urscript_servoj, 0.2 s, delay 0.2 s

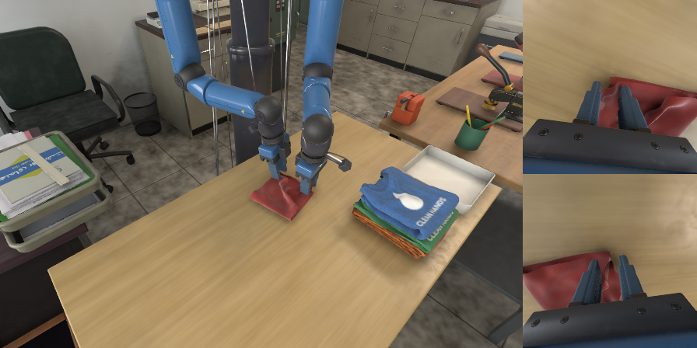R joints -48 -1 97 7 -90 -4, 312 84 29, -2 17 -99, -79 60 12, 28. L joints -9 -4 100 0 -104 -119, 379 168 26, -13 3 -99, 78 -61 -12, 28. Torso joints 749. Base. Camera 1023 4 650, -75 3 -66, 3 100 0
servoj([-0.8363, -0.0126, 1.6967, 0.1278, -1.5683, -0.0693]) # right
rq_move(179) # right
servoj([-0.1640, -0.0675, 1.7520, -0.0065, -1.8166, -2.0723]) # left
rq_move(179) # left
set_torso([0.749])
set_base([0.000, 0.000, 0.0000])

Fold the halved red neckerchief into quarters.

servoj([-0.8679, -0.0320, 1.7950, 0.0856, -1.6135, -0.0300]) # right
servoj([-0.1226, -0.0811, 1.8370, 0.0559, -1.8799, -2.1024]) # left
